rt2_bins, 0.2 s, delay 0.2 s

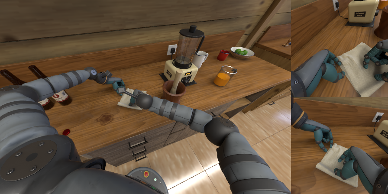R 415 271 21, -11 48 -87, 97 26 2, 13, tips 15 27 124, 15 66 125, 6 44 74, -10 41 66, -21 39 60. L 462 364 16, -8 -41 -91, -100 0 8, 13, tips 15 -27 124, 15 -65 125, 7 -44 74, -10 -40 66, -21 -39 60. Camera 124 37 489, 59 28 -76, 43 -90 0

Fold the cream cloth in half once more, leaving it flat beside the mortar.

0 128 128 128 128 128 128 220 128 128 128 128 128 128 128 128 128 128 128 128 128 128 128 129 128 134 129 125 120 214 128 128 128 128 129 128 128 128 128 128 128 128 128 128 128
